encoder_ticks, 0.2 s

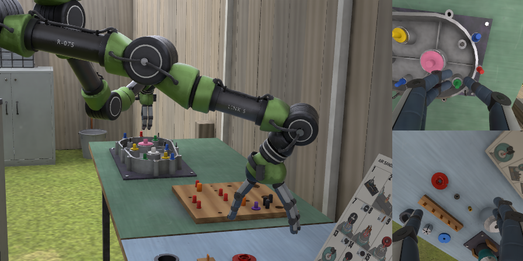R joints 3 72 3 11 -114 18, 706 -236 134, 0 -1 -100, 94 -34 0, 126, tips 0 -75 146, 12 74 147, -12 74 147. L joints 72 33 78 -25 -80 -143, 231 823 122, -1 -3 -100, -38 93 -2, 20, tips 0 19 145, 12 -18 146, -12 -18 146. Torso joints 655. Base. Camera 668 -1392 567, -10 97 -20, 99 11 3
2085,2871,2088,2177,750,2249,126,0,-75,146,12,74,147,-12,74,147,2867,2423,2932,1767,1133,423,20,0,19,145,12,-18,146,-12,-18,146,655,0,0,2048

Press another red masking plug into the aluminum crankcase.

2085,2871,2087,2177,750,2249,126,0,-75,146,12,74,147,-12,74,147,2821,2347,3066,1792,1086,365,20,0,20,145,12,-18,146,-12,-18,146,655,0,0,2048
